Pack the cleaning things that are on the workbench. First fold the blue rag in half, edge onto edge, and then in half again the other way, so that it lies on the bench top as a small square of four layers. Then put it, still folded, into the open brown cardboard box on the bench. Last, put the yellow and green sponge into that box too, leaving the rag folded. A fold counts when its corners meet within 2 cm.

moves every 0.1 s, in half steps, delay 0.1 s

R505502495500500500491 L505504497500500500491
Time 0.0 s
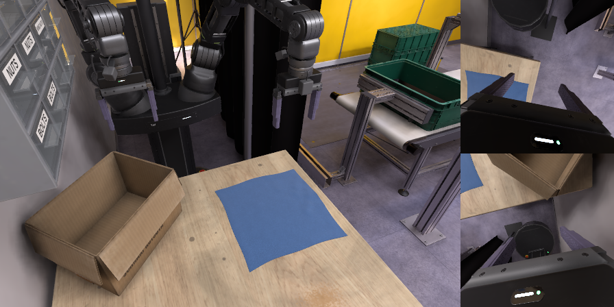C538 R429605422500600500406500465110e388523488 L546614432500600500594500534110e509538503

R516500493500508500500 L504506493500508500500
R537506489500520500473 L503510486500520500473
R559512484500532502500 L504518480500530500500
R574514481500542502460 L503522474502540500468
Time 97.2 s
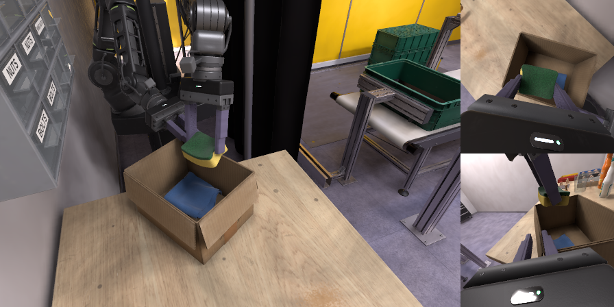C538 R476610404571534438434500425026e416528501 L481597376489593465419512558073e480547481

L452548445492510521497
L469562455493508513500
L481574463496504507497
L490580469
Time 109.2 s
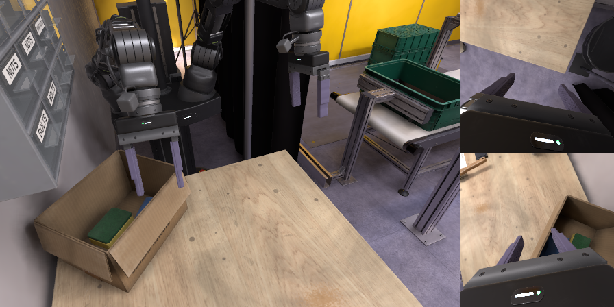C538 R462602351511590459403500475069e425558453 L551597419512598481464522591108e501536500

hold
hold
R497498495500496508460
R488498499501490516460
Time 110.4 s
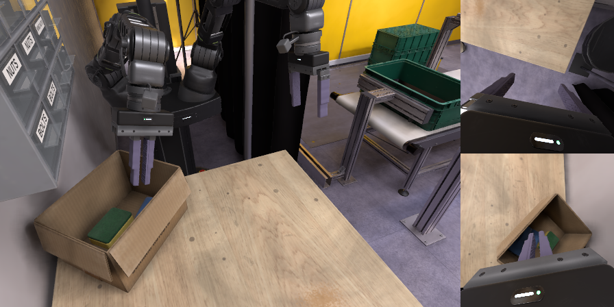C538 R449602358483590459422462450008e429555459 L552597419512598481464522591108e501536500

R481524502510478522500
R488536498513474517500
R489546494517474514500
R487550493520474510500
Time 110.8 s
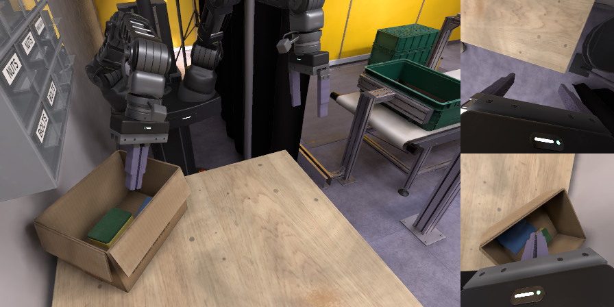C538 R443609359477590462439456434004e430555460 L552597419512598481464522591108e501536500

R486556489521474507500
R483560486520476504500
R481562486518478504500
R484564486516482503500
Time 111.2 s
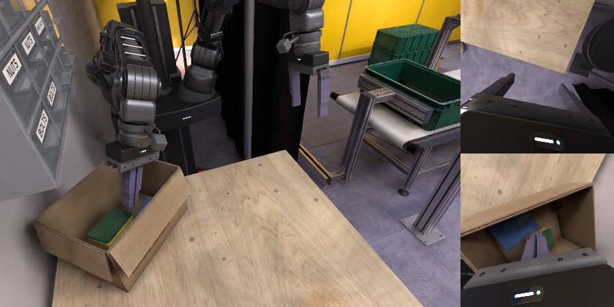C538 R439620358478593471454464419004e427559454 L551597419512598481464522591108e501536500

R490564488512488501500
R498560491508494500500
R501550494
R503538495502498500500
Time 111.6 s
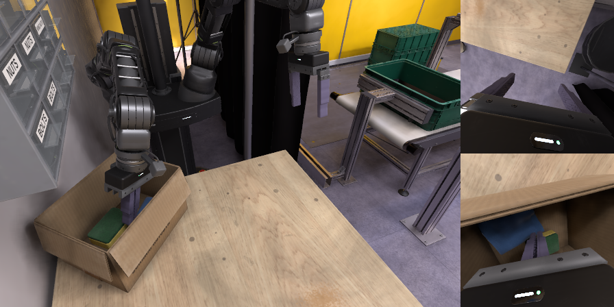C538 R436635357479595478464472411004e425564449 L551597419512598481464522591108e501536500

R503520495
R504508493502500500500
hold
R504500493
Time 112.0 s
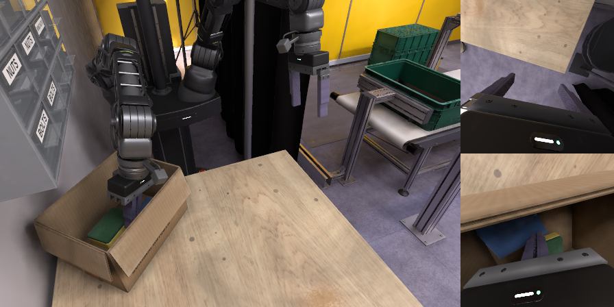C538 R436639357479596479464473411004e425565448 L551597419512598481464522591108e501536500

Re497472516
hold
R506504493
R504510493
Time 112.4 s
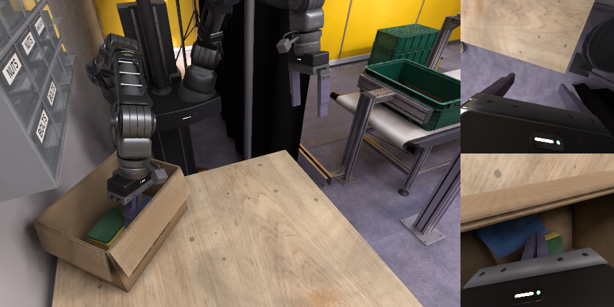C538 R436639357479596479464473411004e426566449 L552597419512598481464522591108e501536500

R504514493
R506518491
R506518491500500502500
R506514493
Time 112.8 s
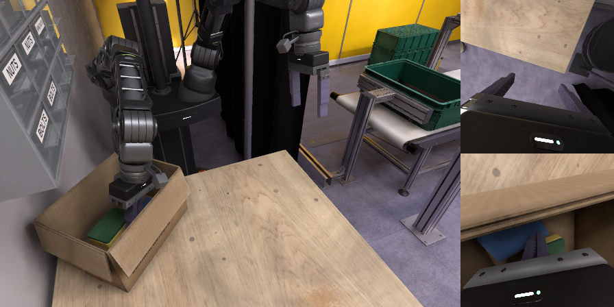C538 R436642357479596479464473411004e426567448 L551597419512598481464522591108e501536500

R506510493
hold
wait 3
R504506493
R501506494
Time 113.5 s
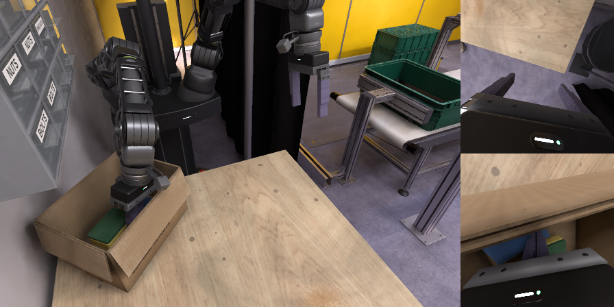C538 R436643357478595479465472411004e427568448 L551597419512598481464522591108e501536500

R499506496
R493506496502502502500
R488506498
R491506496
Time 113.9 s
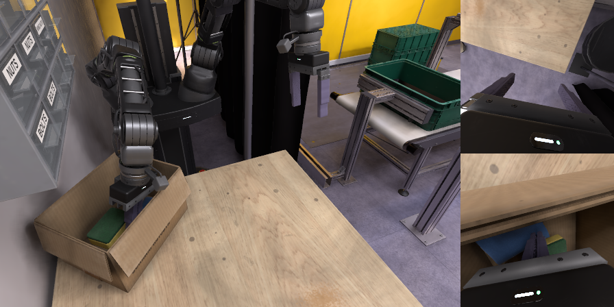C538 R435643357478595479464472411004e427567448 L552597419512598481464522591108e501536500

R493506494
hold
hold
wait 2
R495506497
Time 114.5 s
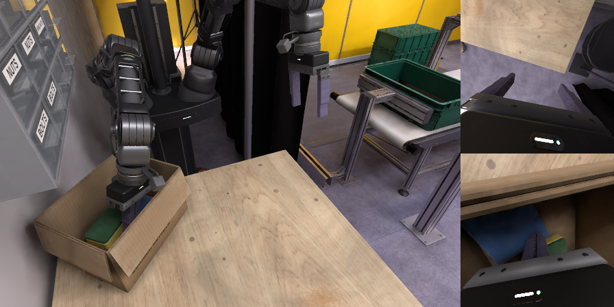C538 R434643357478595479464472411004e426566448 L551597419512598481464522591108e501536500

R490506498
R486506497
R484506499
R486506497
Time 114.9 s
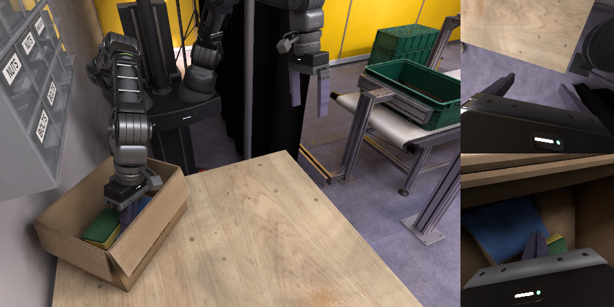C538 R432643358478595479464472411004e426564449 L551597419512598481464522591108e501536500

R490504498
R495498497
R501488494
R510472492500500500500
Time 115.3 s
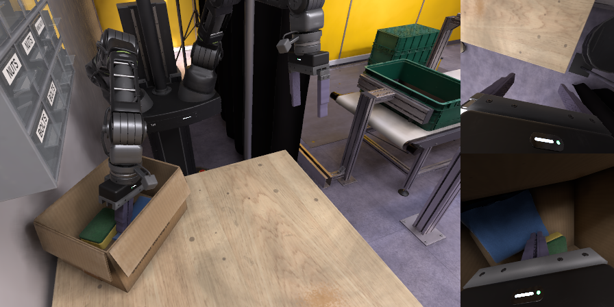C538 R429643358478595480464473411004e425563450 L551597419512598481464522591108e501536500

R518460492498500500500
R527446489496502499500
R535436489494504499500
R540432492488510499500
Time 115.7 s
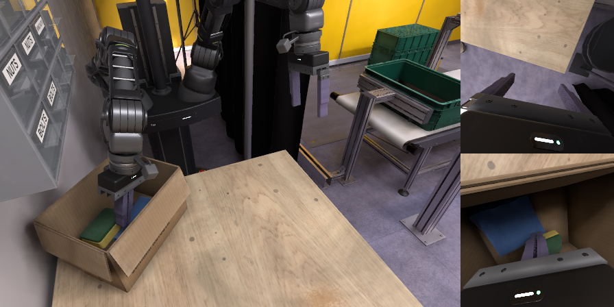C538 R432634358478595478463471411004e425561450 L551597419512598481464522591108e501536500

R542430497484516499500
R539430500482522498500
R533434499478526495500e510454547
R527440498479528493500e508456549
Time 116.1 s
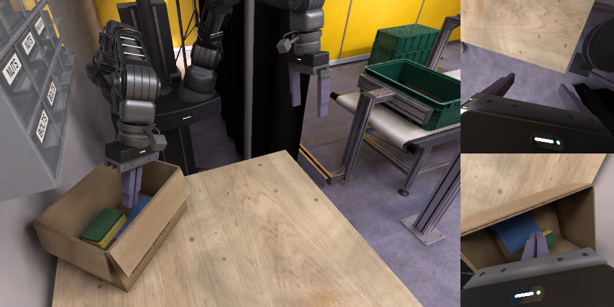C538 R440618359477593470453463420004e427558455 L552597419512598481464522591108e501536500

R523446497479528492500
R522454492482526490500
R523462488484526486500
R528476483488524481500
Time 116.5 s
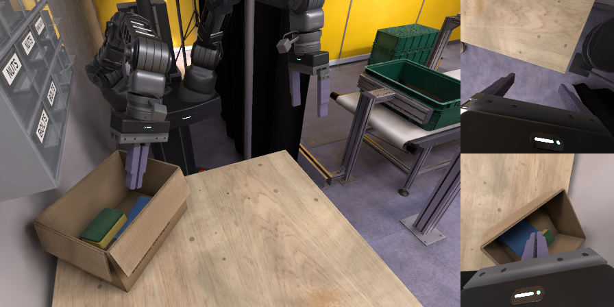C538 R445606359477589461435456439004e430555460 L551597419512598481464522591108e501536500

R531486480493522476500
R534492474496522472500
R536498473496520471540
R538500473498518469540
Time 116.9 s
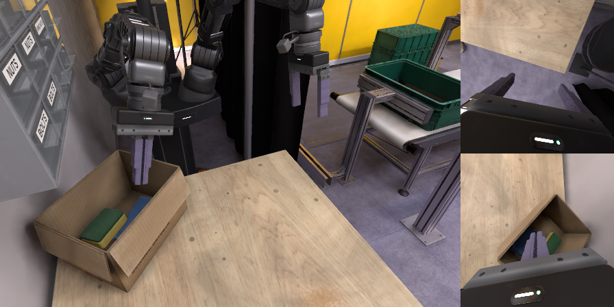C538 R449602357484590459420464453004e429556458 L552597419512598481464522591108e501536500

R538498473498518469540
R536498473496520471540
R536496473496518471540
R530496476497514475540
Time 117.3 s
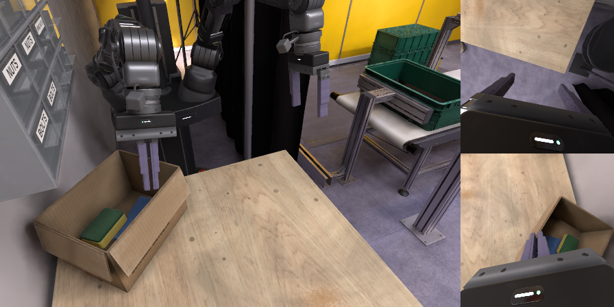C538 R457602353501591459406486469011e426558454 L551597419512598481464522591108e501536500

R525496479498512481540
R517498485500506490500
hold
R506500489
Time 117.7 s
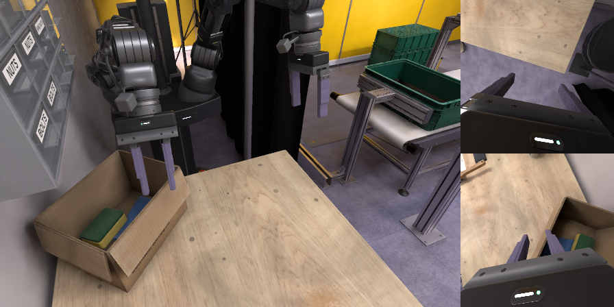C538 R462601350510590457403500477044e425558453 L551597419512598481464522591108e501536500

hold
hold
hold
R508490512500500500514
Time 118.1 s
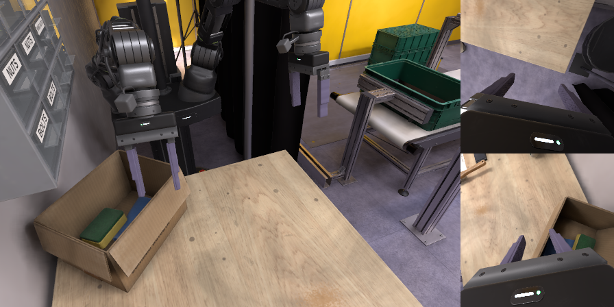C538 R462602350510590458403500477060e425558452 L551597419512598481464522591108e501536500

R509482537498498500533
R508476561e496406597
R503478574500498502522
R499484582500498502500
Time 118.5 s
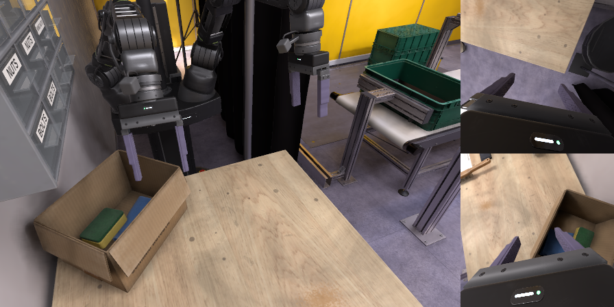C538 R462597361512589456403501475091e426548464 L552597419512598481464522591108e501536500

R496492587500498502511
R495496589
R494496585502500500504
R495496573
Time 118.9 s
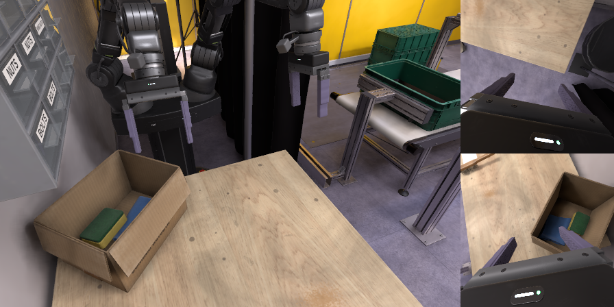C538 R460595381513589455404500474110e422534484 L551597419511598481464522591108e501536499

R497498554503500503500
R500500527
R502502502502500502500
R503502495
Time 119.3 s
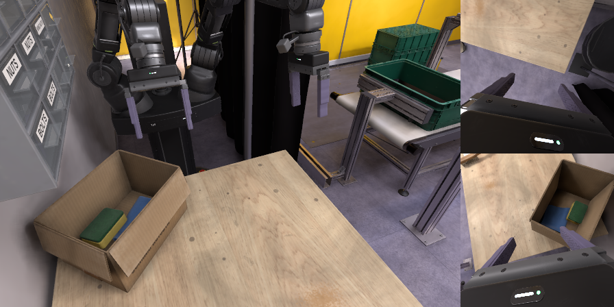C538 R459594392512589457404500473110e417529494 L551597419512598481464522591108e501536499

hold
hold
hold
R505496495
R505494495
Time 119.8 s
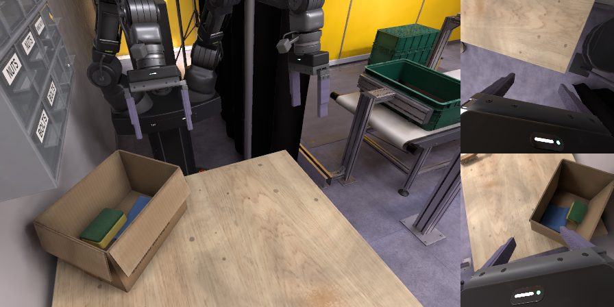C538 R458594392512589457404500473110e417529494 L551597419512598481464522591108e501536499

hold
hold
hold
hold
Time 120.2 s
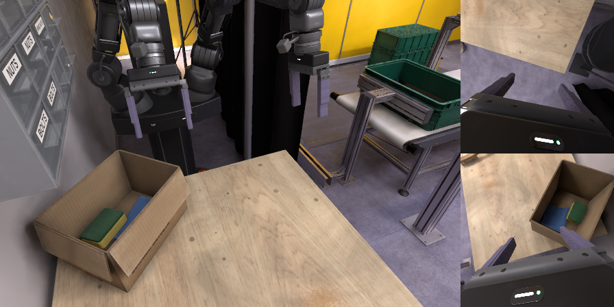C538 R459594392512589457404500473110e417529494 L551597419512598481464522591108e501536500

hold
hold
hold
hold
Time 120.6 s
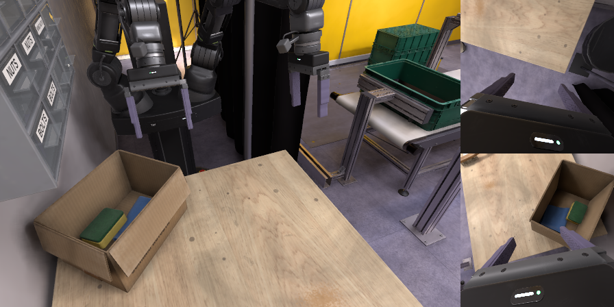C538 R459594392512589457404500473110e417529494 L551597419512598481464522591108e501536500

done
